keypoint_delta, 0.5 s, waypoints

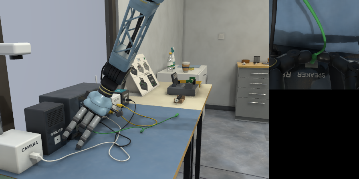R -208 350 872, -51 86 4, -16 -5 -99, 6, tips 0 -16 157, 30 103 173, 0 13 159, -30 104 172. Camera 382, 0 21 98, 100 1 0

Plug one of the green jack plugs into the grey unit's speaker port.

R489500503500499493502500505t500508496i500492504m500485492r500491504
